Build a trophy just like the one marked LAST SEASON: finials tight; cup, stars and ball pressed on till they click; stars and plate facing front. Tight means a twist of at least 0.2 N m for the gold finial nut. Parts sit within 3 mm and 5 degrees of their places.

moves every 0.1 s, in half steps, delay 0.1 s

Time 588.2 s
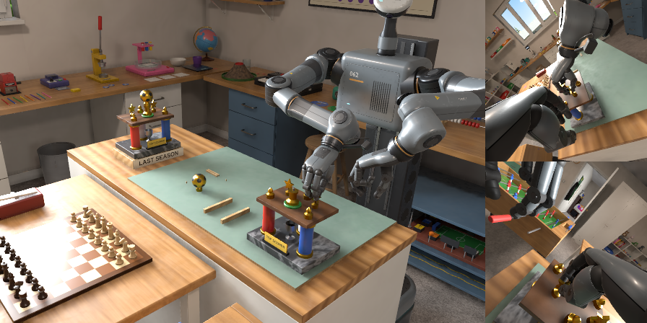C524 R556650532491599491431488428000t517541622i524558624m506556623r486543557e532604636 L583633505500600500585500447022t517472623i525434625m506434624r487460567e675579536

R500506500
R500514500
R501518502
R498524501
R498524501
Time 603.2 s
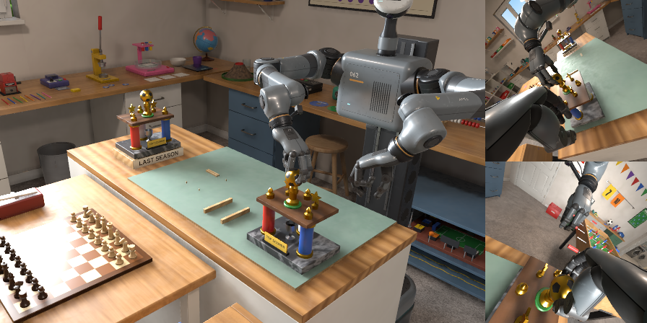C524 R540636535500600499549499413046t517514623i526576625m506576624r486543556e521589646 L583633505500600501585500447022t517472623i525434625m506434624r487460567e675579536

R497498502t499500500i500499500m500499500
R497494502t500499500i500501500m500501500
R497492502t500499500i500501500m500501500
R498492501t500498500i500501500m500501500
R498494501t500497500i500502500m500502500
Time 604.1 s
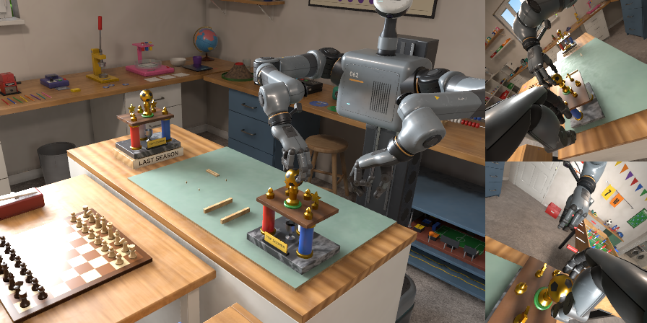C524 R539635536500600499549499413065t516506624i527588625m506587625r487541561e521588646 L583633505500600500585500447022t517472623i525434625m506434624r487460567e675579536

Ri500498500r500500504
Rt500501500
R503498501
R504498499r500500501
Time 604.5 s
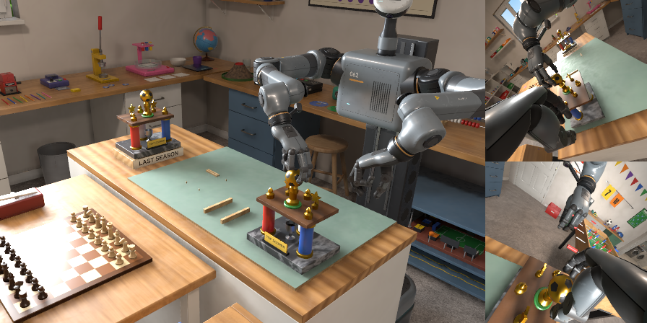C524 R539635535500600499549499413065t517506624i527587625m506587625r487540566e521588646 L583633505500600500585500447022t517472623i525434625m506434624r487460567e675579536

hold
hold
hold
R500490500t500497500i500503500m500503500 L499500496500496500500t500506500i501494500m500494500
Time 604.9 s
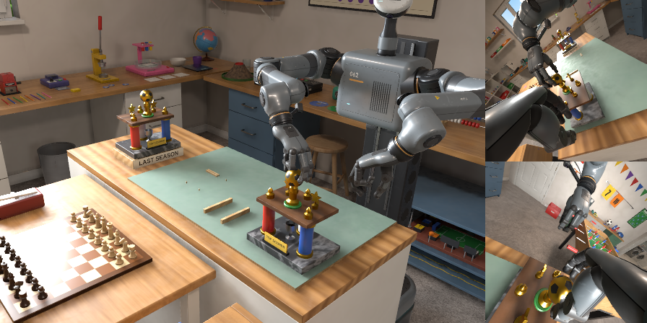C524 R540635535500600499549499413064t517506624i527587625m506587625r487540567e521588646 L583633505500600500585500447022t517472623i525434625m506434624r487460567e675579536

R498478501 L499502488500492500500t500512500i501489500m500488500
R496462508500504500500 L497504478500486500500t500516500i501485500m500484500
R489450517500510500500 L495506470498480501500t500518500i502483500m500483500
R481454532500518500500 L493508461498474501500t500514500i501487500m500487500
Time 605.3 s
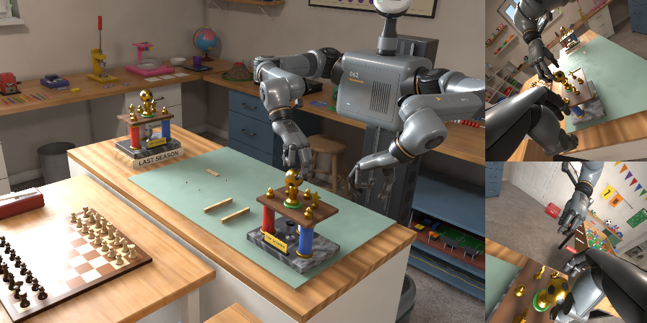C524 R539629536500600499547499412069t516504624i527589625m506590625r487540567e520585648 L582634501500600500589500454049t517486624i527420625m506420624r487460567e675579536

R470470549500524500500e470472560 L495508456500472500500t500508500
R460486563500530500500 L493508454500470500500
R454500569500536500500 L491510453500468500500
R455512570502538499500 L492510455498470501500e492498498
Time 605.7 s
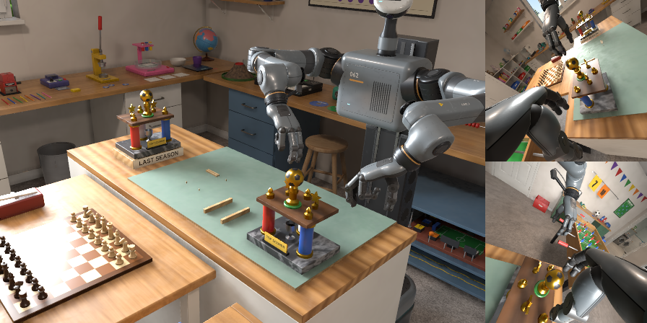C524 R531623548499600498528499404069t516504624i527590625m506590625r487540567e513580663 L581636491500600501597500475070t517496624i527410625m506410624r487460567e672581535

R457518572502538499500 L495508456498472501500e488496496
R457518572500536500500 L496506464498478501500
R455522570502536499500 L498506475500484500500
R455522570502538499500 L499502484500490500500
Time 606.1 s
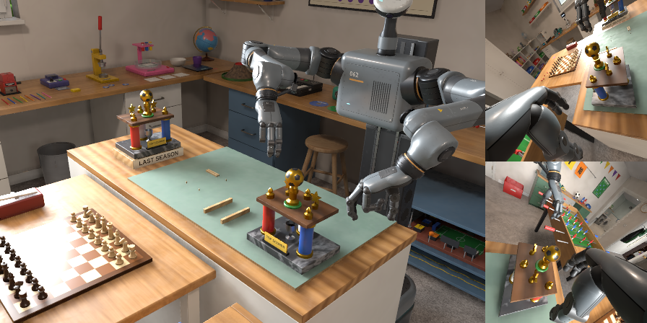C524 R523626561499600498503498400069t516504624i527590625m506590625r487540567e510579677 L580638483500600501600500492070t517497624i527410625m506410624r487460567e671580535

R454522571502538499500 L498500494498494501500
R455522570500536500500
R457522572500536500500
R457524569502536499500 L502500499
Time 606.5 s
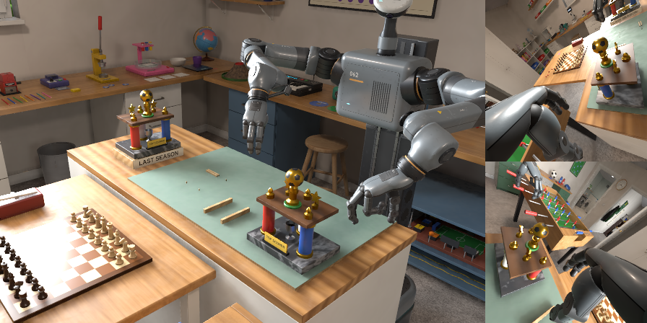C524 R513631577499600498474498403069t516504624i527590625m506590625r487540567e510580693 L579638481500600500600500497070t517497624i527410625m506410624r487460567e670580535

R460524563503532501500
R469522547503526501500
R479518533500518500500
R489512519500510500500
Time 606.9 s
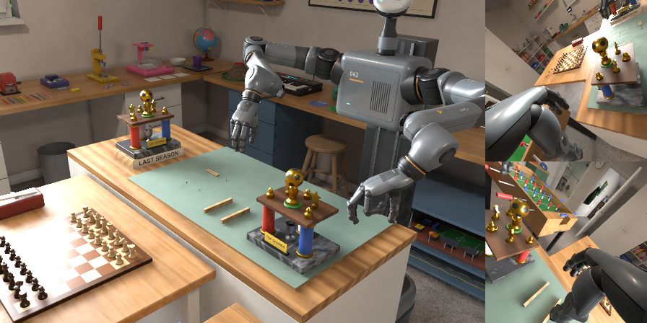C524 R504636591499600499451499413069t516504624i527590625m506590625r487540567e512580704 L579638481500600500600500497070t517497624i527410625m506410624r487460567e670580535

R496506508e502494506
hold
hold
R500500500
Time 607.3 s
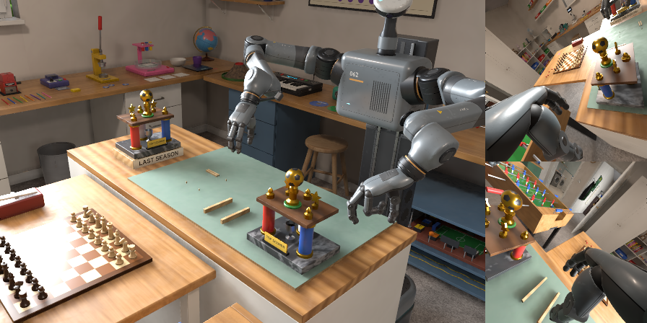C524 R502638593499600499448499415069t516504624i527590625m506590625r487540567e513580706 L579638481500600500600500497070t517497624i527410625m506410624r487460567e670580535

hold
hold
hold
hold
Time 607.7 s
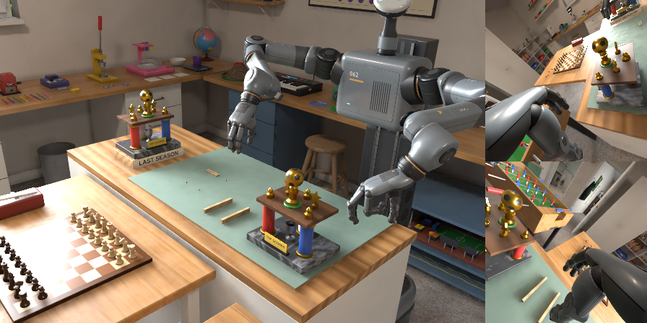C524 R502638593499600499448499415069t516504624i527590625m506590625r487540567e513580706 L579638481500600500600500497070t517497624i527410625m506410624r487460567e670580535

hold
hold
hold
hold
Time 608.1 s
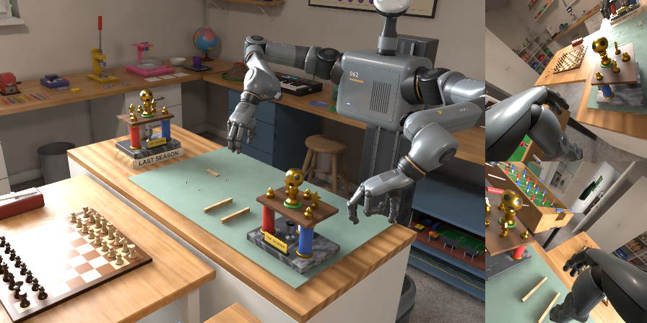C524 R502638593499600499448499415069t516504624i527590625m506590625r487540567e513580706 L579638481500600500600500497070t517497624i527410625m506410624r487460567e670580535

done
